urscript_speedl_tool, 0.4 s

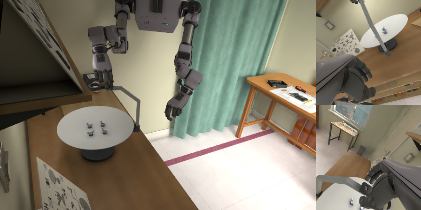R -181 474 967, 8 100 -1, 32 -4 -95, 42, tips 15 18 124, 23 75 126, 5 75 126, -11 41 64, -27 38 57. L 133 653 1020, 0 100 0, 75 0 67, 23, tips 15 -28 124, 22 -66 125, 5 -65 125, -11 -40 66, -27 -38 60. Base. Camera 857, 4 50 86, 100 -9 0

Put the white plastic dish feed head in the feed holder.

speedl(in_tool([-0.003, -0.077, -0.075, 0.01, -0.01, 0.32]), a=5) # right
rq_move(134) # right
set_thumb([0.000, -0.004, 0.000]) # right
set_index([-0.001, 0.005, 0.000]) # right
set_middle([0.000, 0.006, 0.000]) # right
set_ring([0.000, -0.001, 0.003]) # right
set_little([0.000, -0.001, 0.003]) # right
speedl(in_tool([0.000, 0.000, 0.000, 0.00, 0.00, 0.00]), a=5) # left
rq_move(194) # left
set_thumb([0.000, 0.000, 0.000]) # left
set_index([0.000, 0.000, 0.000]) # left
set_middle([0.000, 0.000, 0.000]) # left
set_ring([0.000, 0.000, 0.000]) # left
set_little([0.000, 0.000, 0.000]) # left
set_base([0.000, 0.000, 0.000])
